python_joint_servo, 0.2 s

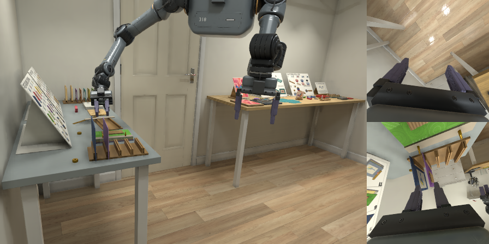R joints -9 62 -31 84 -6 22 47, 450 -400 136, 70 52 -49, -57 82 6, 32. L joints 26 -4 8 80 -27 -107 20, 565 234 227, 0 0 -100, 0 100 0, 94. Torso joints 698. Base. Camera 1318 238 397, -92 -28 -27, -31 95 6
right.servo_j([-0.158, 1.079, -0.539, 1.467, -0.111, 0.385, 0.820])
right.gripper.move(0.032)
left.servo_j([0.451, -0.074, 0.146, 1.395, -0.464, -1.863, 0.346])
left.gripper.move(0.094)
torso.move(0.698)
base.move(0.000, 0.000, 0.000)

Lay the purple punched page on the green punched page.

right.servo_j([-0.103, 1.059, -0.577, 1.395, -0.123, 0.502, 0.725])
